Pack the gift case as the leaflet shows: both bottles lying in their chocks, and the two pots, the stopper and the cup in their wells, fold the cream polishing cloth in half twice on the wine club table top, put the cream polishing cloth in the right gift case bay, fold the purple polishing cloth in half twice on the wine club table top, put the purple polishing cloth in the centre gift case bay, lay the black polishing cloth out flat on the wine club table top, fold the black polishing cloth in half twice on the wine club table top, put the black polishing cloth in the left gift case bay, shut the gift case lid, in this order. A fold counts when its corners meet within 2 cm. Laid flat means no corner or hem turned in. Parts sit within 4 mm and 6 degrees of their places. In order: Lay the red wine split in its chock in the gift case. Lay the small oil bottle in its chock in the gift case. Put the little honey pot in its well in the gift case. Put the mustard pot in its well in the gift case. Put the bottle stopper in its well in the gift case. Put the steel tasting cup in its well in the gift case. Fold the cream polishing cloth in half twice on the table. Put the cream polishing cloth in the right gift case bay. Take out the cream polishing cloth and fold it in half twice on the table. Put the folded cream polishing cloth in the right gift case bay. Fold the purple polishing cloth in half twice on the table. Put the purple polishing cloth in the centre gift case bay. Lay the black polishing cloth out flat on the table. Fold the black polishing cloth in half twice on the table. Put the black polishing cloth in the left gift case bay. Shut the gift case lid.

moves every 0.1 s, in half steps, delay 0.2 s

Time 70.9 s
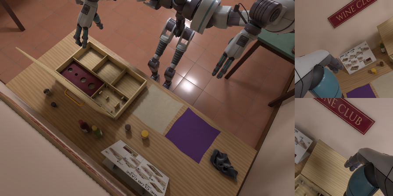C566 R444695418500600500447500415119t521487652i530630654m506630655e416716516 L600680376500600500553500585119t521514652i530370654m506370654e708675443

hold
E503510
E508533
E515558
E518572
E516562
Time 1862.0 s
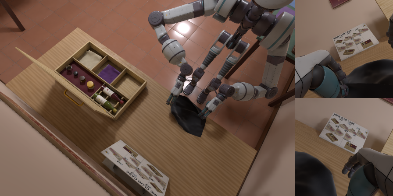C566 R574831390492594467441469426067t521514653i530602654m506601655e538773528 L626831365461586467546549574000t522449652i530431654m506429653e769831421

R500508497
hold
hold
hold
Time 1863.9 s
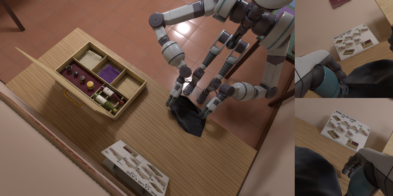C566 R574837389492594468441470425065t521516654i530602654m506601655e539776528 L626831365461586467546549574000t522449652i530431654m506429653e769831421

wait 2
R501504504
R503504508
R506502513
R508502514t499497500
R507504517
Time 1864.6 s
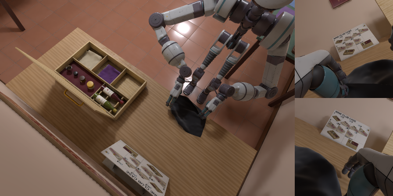C566 R574837390492594467441469426065t522516653i530602654m506601655e539776529 L626831365461586467546549574000t522449652i530431654m506429653e769831421

R507504517
R508504519t499496500
R508504519
R508504519
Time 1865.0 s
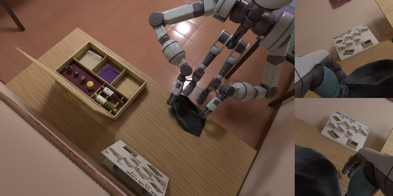C566 R576837393492594467441469426065t522516653i530602654m506601655e539777531 L626831365461586467546549574000t522449652i530431654m506429653e769831421

R508504519t499495500
R507504517
R507504517
R508504514
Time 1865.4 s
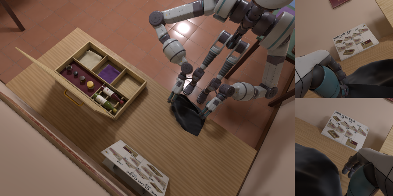C566 R578837397492594467441469426065t522516653i530602654m506601655e539777534 L626831365461586467546549574000t522449652i530431654m506429653e769831421

R505504511
hold
hold
hold
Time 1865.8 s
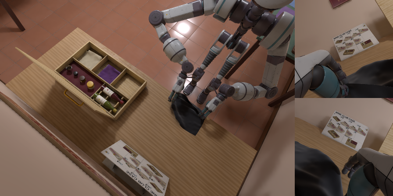C566 R579836399492594467441469426066t522515653i530602654m506601655e539777535 L626831365461586467546549574000t522449652i530431654m506429653e769831421

hold
Rt498496500
Rt498496499
hold
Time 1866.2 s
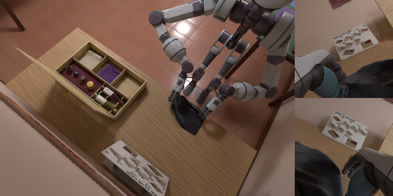C566 R579836399492594467441469426066t522515653i530602654m506601655e539777536 L626831365461586467546549574000t522449652i530431654m506429653e769831421

hold
Rt499497500
hold
hold
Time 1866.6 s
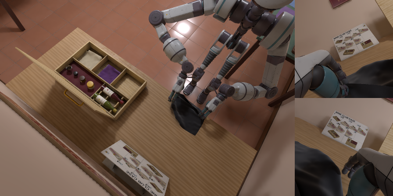C566 R579837399492594467441469426067t521514652i530602654m506601655e539777535 L626831365461586467546549574000t522449652i530431654m506429653e769831421

R501488502t499498501
R502476503498500501500
R501462509494498502500t500500501
R503460518488496501500t501501500i500501500m500502500
R502458528481492504500
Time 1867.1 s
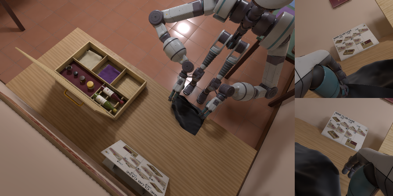C566 R579834399492594467441469426069t520512653i530602654m506601655e539776536 L626831365461586467546549574000t522449652i530431654m506429653e769831421

R504464534476490505500m500502500e499482564
R505472528478492503500i500501500e499484554
R506482518484494502500
R503492508
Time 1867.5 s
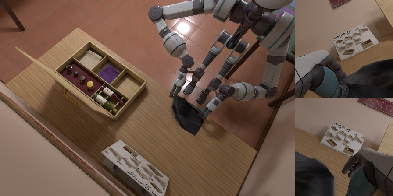C566 R580826404491589456445459427069t521513653i530602654m506603655e538773546 L626831365460586467546549574000t522449652i530431654m506429653e769831421

L499500498
hold
hold
hold
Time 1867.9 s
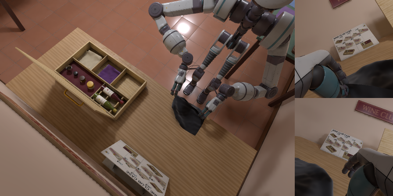C566 R580823406492586449447453429070t521513653i530603654m506603655e539772550 L626831365461586467546549574000t522449652i530431654m506429653e769831421

hold
Re503510505
Re514528512
Re520540518
Re524544520
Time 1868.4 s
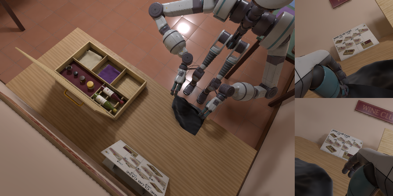C566 R580823406492586450447453429070t521513653i530603654m506603655e539773551 L626831365461586467546549574000t522449652i530431654m506429653e769831421

Re526546519
Re527546518
Re527546518
Re530548518
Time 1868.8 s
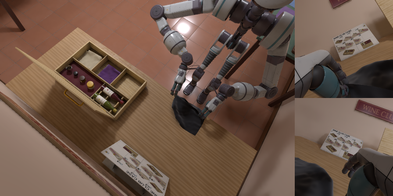C566 R580823406492586450447454429070t521513653i530603654m506603655e543781554 L626831365461586467546549574000t522449652i530431654m506429653e769831421

Re534550517
Re536550516
Re538550515
R502502499e541554513
